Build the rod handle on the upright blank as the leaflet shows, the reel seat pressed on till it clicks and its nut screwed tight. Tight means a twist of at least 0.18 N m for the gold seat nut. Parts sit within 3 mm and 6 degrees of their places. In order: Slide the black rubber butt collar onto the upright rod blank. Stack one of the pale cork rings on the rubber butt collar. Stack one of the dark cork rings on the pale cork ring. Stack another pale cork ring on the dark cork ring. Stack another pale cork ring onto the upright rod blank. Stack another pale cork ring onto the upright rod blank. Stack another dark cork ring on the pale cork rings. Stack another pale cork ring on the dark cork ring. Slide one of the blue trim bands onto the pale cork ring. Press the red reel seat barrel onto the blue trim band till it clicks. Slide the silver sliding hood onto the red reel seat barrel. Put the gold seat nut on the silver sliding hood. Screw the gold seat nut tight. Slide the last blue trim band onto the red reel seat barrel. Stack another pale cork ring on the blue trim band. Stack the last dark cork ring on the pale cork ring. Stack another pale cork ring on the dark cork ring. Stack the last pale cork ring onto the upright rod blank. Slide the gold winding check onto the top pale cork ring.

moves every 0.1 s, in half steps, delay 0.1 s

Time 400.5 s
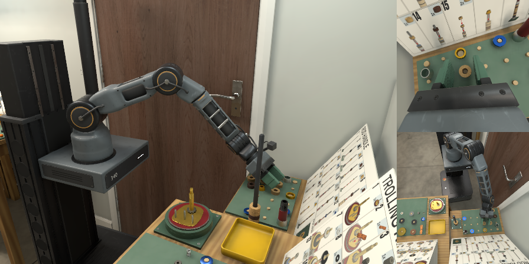C521 R573626458568556452443500418041e477540483

hold
hold
hold
hold
R500514500
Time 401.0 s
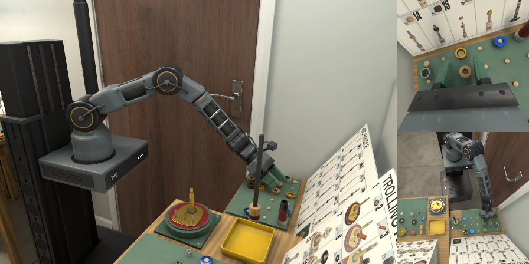C521 R573626458568556453443500418041e477540483

R503528499
R503534499
R500528500
R500516500
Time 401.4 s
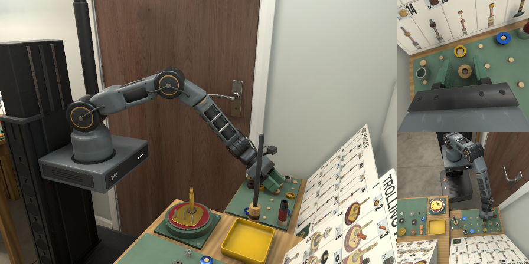C521 R573631458568556453443500418041e478544483

hold
hold
R500500500500500500460
hold
hold
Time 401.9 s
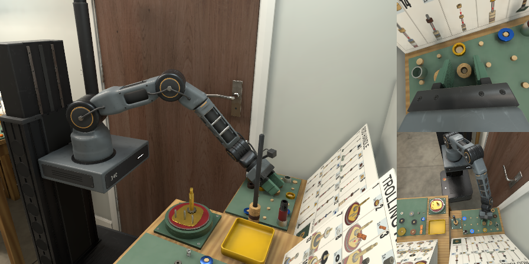C521 R573633458568556453443500418041e479546483

hold
hold
hold
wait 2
R499482497
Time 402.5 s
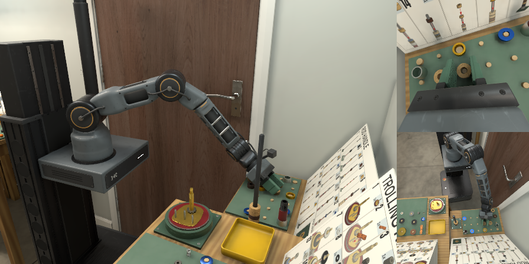C521 R573633458568556453443500418030e479546483

R496460494500502500500
R487434485502504501500
R477418475502508501500
R468408462500512500500
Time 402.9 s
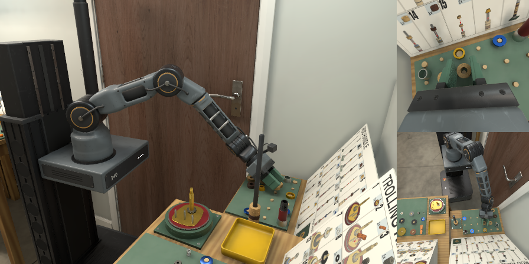C521 R572625457568556452442500418030e476539482

R463406453499512502500
R462406450499514502500
R461406449500514500500
R462406450500514500500
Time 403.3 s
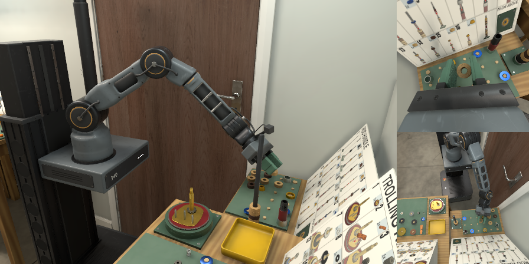C521 R565606448563556447436500423030e467524480

R462408450500514500500
R464408451500514500500
R464406451500514500500
R462404450499514502500
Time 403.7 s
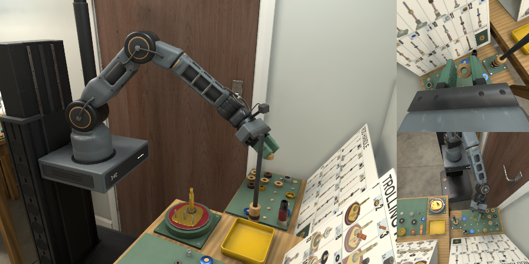C521 R557586437558556441429500430030e457513477

R462406450499514502500
R466408447500512500500
R466416443500512500500
R470434431500512500500
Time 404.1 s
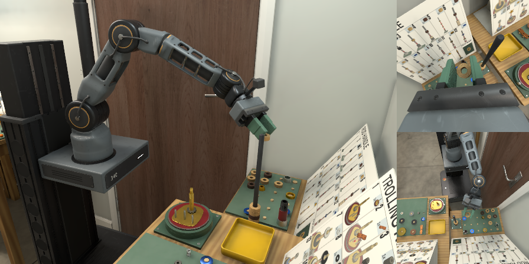C521 R549566427552556436422500437030e447505475

R476454423500510500500
R484480434
R491498455
R497504479
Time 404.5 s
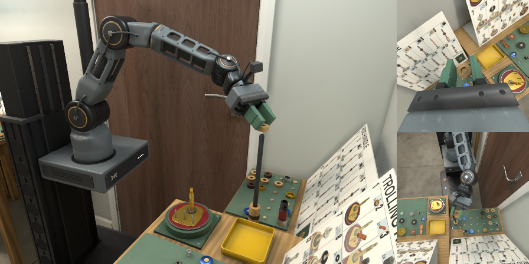C521 R544556412548557433418500442030e443504472

R499502493
hold
hold
R500508500
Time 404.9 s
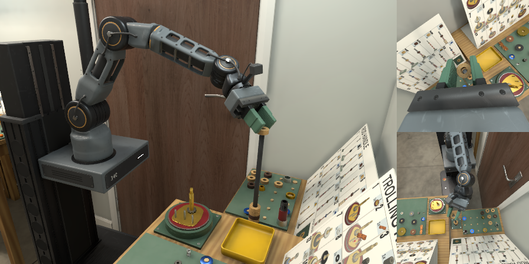C521 R543556409548556433418500442030e443504471

R499518502
R499534502
R500552500
R500576500
